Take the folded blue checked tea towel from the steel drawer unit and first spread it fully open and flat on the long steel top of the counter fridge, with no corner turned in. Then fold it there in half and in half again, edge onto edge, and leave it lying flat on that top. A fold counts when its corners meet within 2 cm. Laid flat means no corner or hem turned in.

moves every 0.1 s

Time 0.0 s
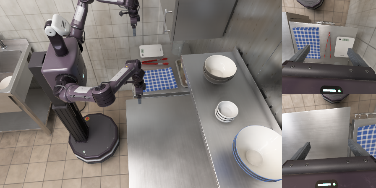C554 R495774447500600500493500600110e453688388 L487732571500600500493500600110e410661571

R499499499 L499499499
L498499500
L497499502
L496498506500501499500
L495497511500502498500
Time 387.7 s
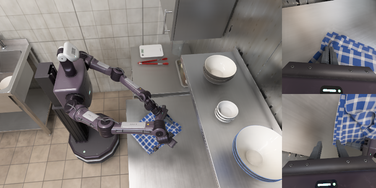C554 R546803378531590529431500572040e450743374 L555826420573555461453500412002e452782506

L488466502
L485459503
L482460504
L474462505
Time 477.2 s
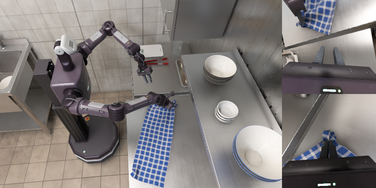C554 R558819458551579535556501417002e462739395 L515799497534587463413544522025e438728575

L520496493485479509504
L524496492482476511500
L523496493482476511505
R498499500 L522495492482476511500
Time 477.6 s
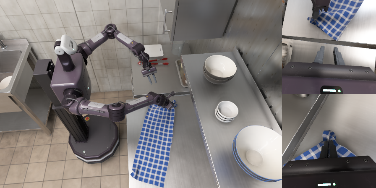C554 R558820458551579535556501417002e462739395 L525798494535582454406529481025e442734573

L522495492482477512506
L523495492482478513500
L523496492482478513500
L523496492481478514500
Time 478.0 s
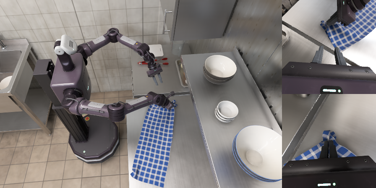C554 R558819458551579535556501417002e462739395 L536796490537575445417500445031e446741570

L523496492481478515503
L522497492481478515500
L521498491481479516500
L519500491481479517500
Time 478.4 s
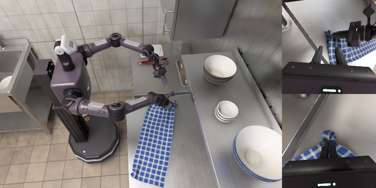C554 R558819458551579535556501417002e462739395 L546795486539566436444462426034e450748564

L517503491482480517500
L514507491482481517500
L511509489482481518500
L508512488482482518500
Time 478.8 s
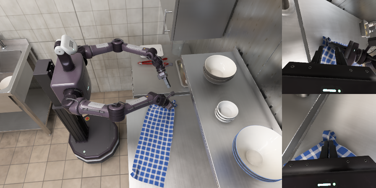C554 R558819458551579535556501417002e462739395 L554798482542559431482431430034e452756557

L507514488482483519500
L506516489483483520500
L505516488483483520500
L505515488483483520500
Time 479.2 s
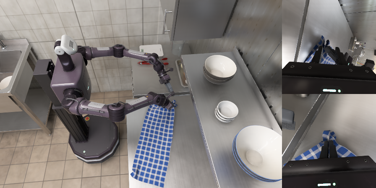C554 R558819458551579535556501417002e462739395 L557805476544553427522415452034e454764550

L505513488482483521500
L505512487482483522500
L505511489484484521500
L502506493490490512500
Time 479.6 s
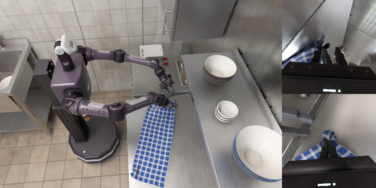C554 R558819458551579535556501417002e462739395 L560811472546548425555419482034e455769540

L498501498
L497499501500500500500
hold
hold
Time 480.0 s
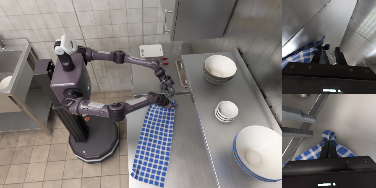C554 R558819458551579535556501417002e462739395 L561812471547547425562422490034e455769539

hold
hold
L495498500
L494497501
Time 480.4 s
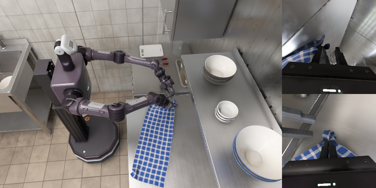C554 R558819458551579535556501417002e462739395 L561812470547547425562422489034e454770540

hold
hold
hold
R499499500503499494500
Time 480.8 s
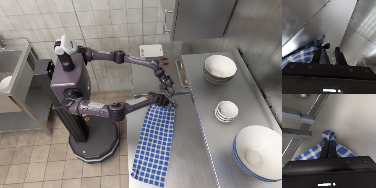C554 R558819459552578535556500417002e462739395 L561812471547547425562422489034e454770541

R499499500506498488500
R498499499508498487500
R498498500509499487500
R499499501509501488500
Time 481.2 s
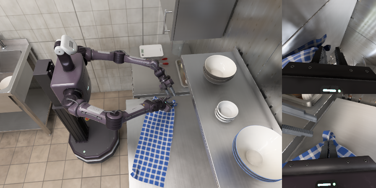C554 R558819458565562545557499418002e459743385 L561812470547547425562422489034e454770541

R499499501509502489500
R499499501506501493500
hold
hold
hold
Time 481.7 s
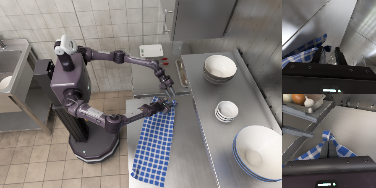C554 R558819458570553548556501417002e457748381 L561812471547547425562422489034e454770541

hold
hold
R499500501
hold
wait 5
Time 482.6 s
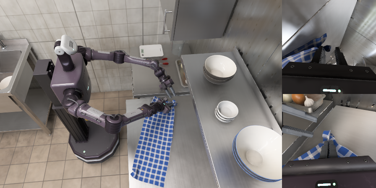C554 R558820459570553548556501417002e457748381 L561812471547547425562422489034e454770541

L497499499500496501497
L497499499500491503500
L497498499499490503500
L497498500498490503490
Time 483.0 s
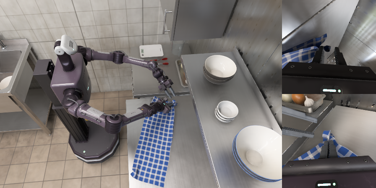C554 R558820459570553548556501417002e457748381 L560811470553549431566425498024e452774544

L498499499497490503500
L499499499496490502500
L500500497496492502500
L502502495497495501500
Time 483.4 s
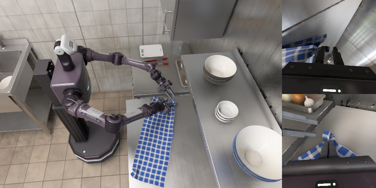C554 R558820459570553548556501417002e457748381 L561812469561547436568427511022e450780546

L505504493
L507506492500499500497
L507505491
L505504492
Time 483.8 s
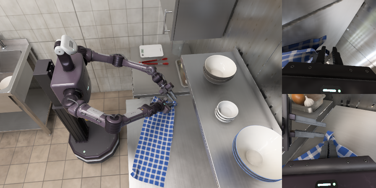C554 R558820459570553548556501417002e457748381 L565815465561547437568428512019e451779540

L501500493
L498498495
hold
hold
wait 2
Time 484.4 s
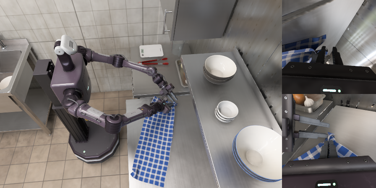C554 R558820458570553548556501417002e457748381 L565815463561547437568427512019e452778537

hold
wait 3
L496497507
L494495513500500499500
L494495517
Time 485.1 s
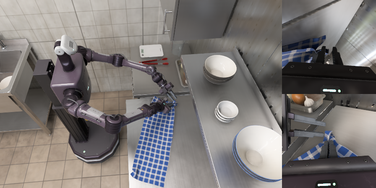C554 R558820459570553548556501417002e457748381 L564814466562547437567427512019e451779540

L494495515499500501500
L496496509
hold
hold
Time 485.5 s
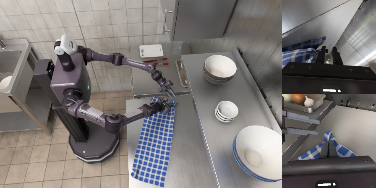C554 R558820459570553548556501417002e457748381 L563813469561547436568428513019e450779544

hold
hold
hold
L500499501505504495500
L503500500509507490500
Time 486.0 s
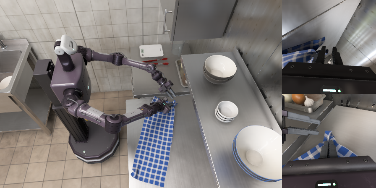C554 R558820459570553548556501417002e457748381 L563813469561547436566425508019e451779544

L505500499508506491500
L505502497506505494500
L507504494504503496500
L507505491
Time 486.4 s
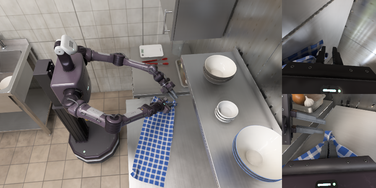C554 R558820459570553548556501417002e457748381 L567815467561547436558419495019e453775539

L504503491
L500501493
L496498494
L494496495
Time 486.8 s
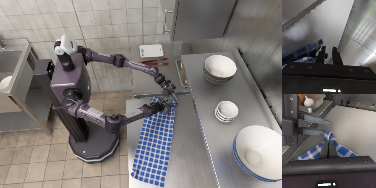C554 R558820458570553548556501417002e457748381 L568815463561547436558419496019e454773533

hold
hold
hold
L497499499
L496498498500500500481
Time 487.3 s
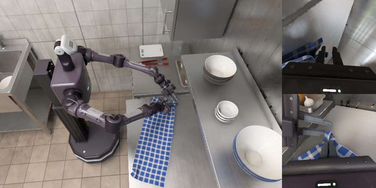C554 R558820458570553548556501417002e457748381 L568815462561547436558419496019e454774534

hold
L497499501
hold
hold
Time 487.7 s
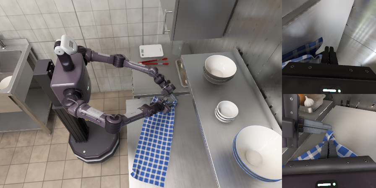C554 R558820459570553548556501417002e457748381 L567815462561547436558419496001e454774534

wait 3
R498499501500500500506
R498499501500500500513
hold
R499498501499500500521
hold
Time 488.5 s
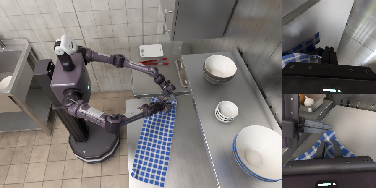C554 R558819459570553548556500417023e457748381 L567815462561547436558419496001e454774534

R498497500 L497499501499500500500
R493491496
R488483493500500500503 L497499501501500499500
R484480491499500502500 L497498500504503496500
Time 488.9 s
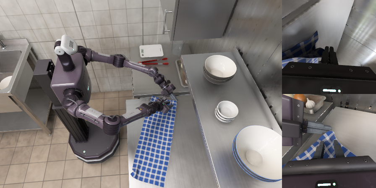C554 R555815456570554547556500417026e455745378 L567815462561547436557418494001e454774534

R483482490497500504506 L498499501508506492500
R482485489495499507500 L499500502514510487500
R481488488493499510506e494478497 L500501503518513483500
R480488487492500511500 L500499502519515481500
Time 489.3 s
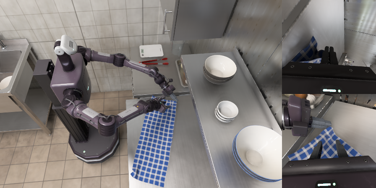C554 R547809451562565543557500418038e451737373 L568816462561548437535412467001e455771534

R481489488493501510503 L499498502519515481500
R483491490494501509500 L499498502519515482500
R486492492495501507500 L499498503520515482500
R491494495496500504500 L499498502519515481500
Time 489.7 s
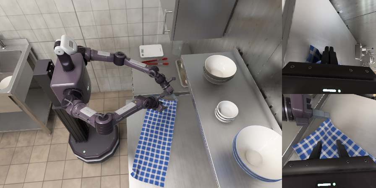C554 R540805446555575536556500417041e448730372 L569815463560550438499422437001e456767533

R495497498498500502500 L499499502519515481500
R497498500 L499499502519515482500
L498498502519515482500
R499498500 L498499502519516482500
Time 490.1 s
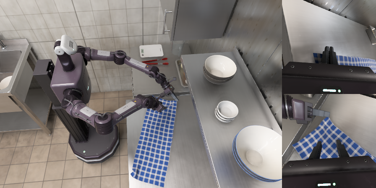C554 R540804446554576536556500417041e448729372 L569816463560552438463449422001e457763533

R498497500 L499500502518516482500
L499500502518516482500
R498498500 L498499502518515483500
L498499502511509489500
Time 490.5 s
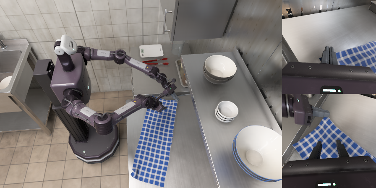C554 R539804445554576536556500417041e448729372 L570816464559553439436484425001e457760531

hold
hold
hold
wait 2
L496499502
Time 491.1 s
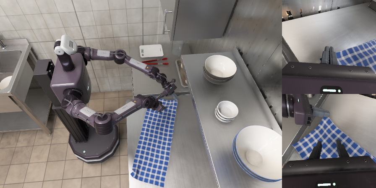C554 R539804445554576536556500417041e447729372 L570816464559553439435485425001e457760531

hold
hold
hold
L499505503502500500500
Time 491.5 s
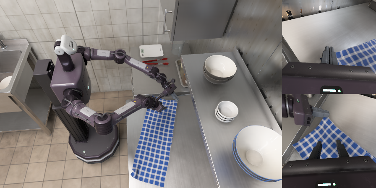C554 R539804445554576536556500417041e447729372 L570816464559553439436485425001e457760532

L500513506504500499500
L500516507505501498500
L501514508504501498510
L500509506503501499506
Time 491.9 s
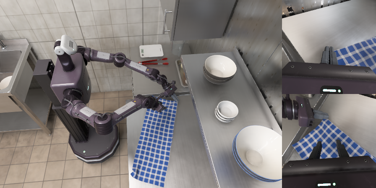C554 R539804445554576536556500417041e447729372 L572824467559556442434491425001e457763526

L498503503501500499508
hold
L496499503
hold
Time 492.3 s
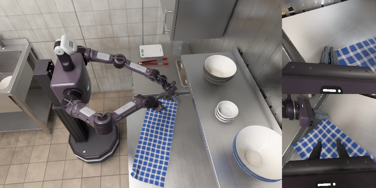C554 R539804445554576536556500417041e447729372 L572824467560555442434492425005e456764524

hold
hold
L496498502500500500505
hold
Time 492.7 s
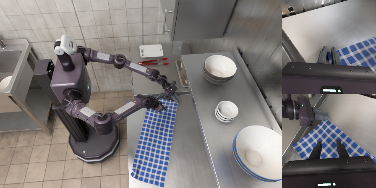C554 R539804445554576536556500417041e448729372 L572824467560556442434492425013e456765523

L496497502
L496489502
L495481503500500500503
L489478508501499501500
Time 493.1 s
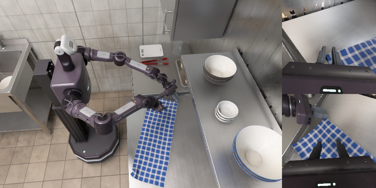C554 R539804445554576536556500417041e447729372 L572819468560556442435492425016e457762527

L480477511503498501505e500483542
L471477516504497501500e497485548
L464479519504497502504
L462481521504497502500
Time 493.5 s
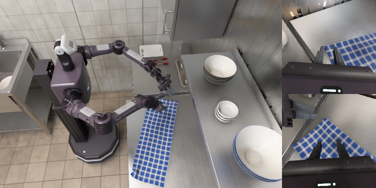C554 R539804445554576536556500417041e447729372 L559810475561560449439496421025e455753551

L463482520504498502505
L463482520504498501500
L465484519504498501500
L478491512
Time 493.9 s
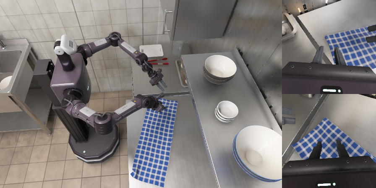C554 R539804445554576536556500417041e448729372 L544802484562564455442500419030e448747567

hold
hold
hold
L499499500
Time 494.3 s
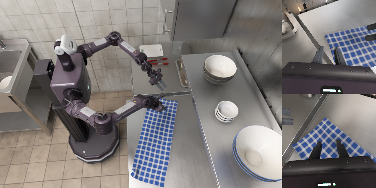C554 R540804445554576536556500417041e448729372 L543803484562564455441499419030e447746568

hold
hold
L500499500
L500499500
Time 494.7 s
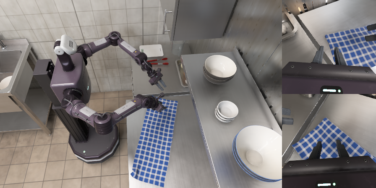C554 R539804445554576536556500417041e448729372 L544802484562564455441499419030e447746568

hold
hold
hold
R491499480499510505495
R483500458499520510490
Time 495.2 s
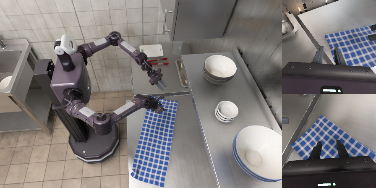C554 R537804439553579529546502411041e446729371 L544802484562564455441499419030e447746568

R480500451499523511500
R480501451499524510485e488494490
R480501451499525509500
R480501451499525509490
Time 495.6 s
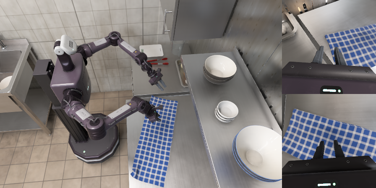C554 R529804417548587510511505401022e440727364 L544802483562564455441499419030e447746568

R481501452499525509500
R480501452499525508495 L499499500
R480501452500525507500
R479502453501524506495
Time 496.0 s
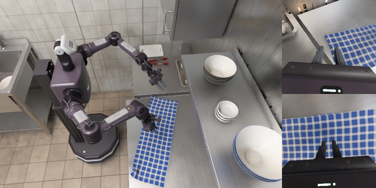C554 R520805396538592494472505404012e434728359 L544802483562564455441499419030e447746568

R478503455503522505500e485505488
R477504456505521504500e480507485
R476505458507520502500e475512482
R475506460509519501497
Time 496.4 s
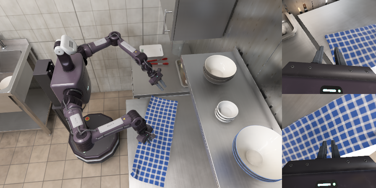C554 R512807378532594491446510416012e424733351 L544802483562564455441499419030e447746568

R474507461509518500500
R473507462509518498500
R473508464508519497500
R473509465507520496500
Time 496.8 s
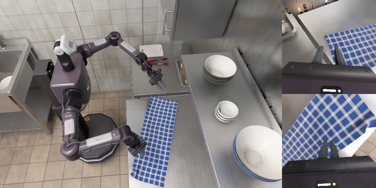C554 R499812359533594496423524441007e407744343 L544802483562564455441499419030e447746568

R473509465505521495500
R472509464502522496493
R472508464499522496500e470517499
R475508467497521496500
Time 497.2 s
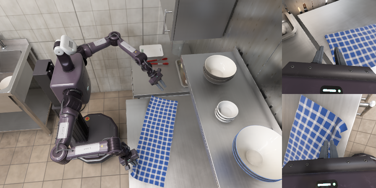C554 R487816342537592486410531470000e390756342 L544802483562564455441499419030e447746568

R484504480498513498500
R495500495499504499500
hold
R499499501
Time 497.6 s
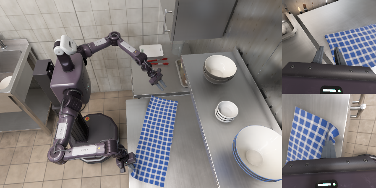C554 R485817339537591482408532477000e386757342 L544802483562564455441499419030e447746568

hold
hold
hold
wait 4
R500499502
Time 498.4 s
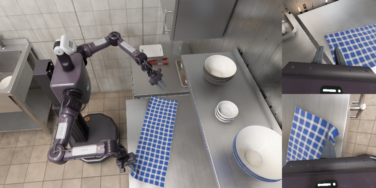C554 R485817339537591482408532477000e386758342 L544802483562564455441499419030e447746568

hold
hold
hold
R499505492
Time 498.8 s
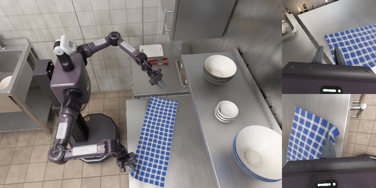C554 R485817339537591482408532476000e387757342 L544802483562564455441499419030e447746568

R500512485
R499514486
R498511489
R496509491
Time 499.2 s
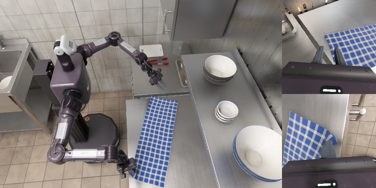C554 R485823332537591482408532476000e386757342 L544802483562564455441499419030e447746568

R495508493
R494506494
R494505493
R495503492
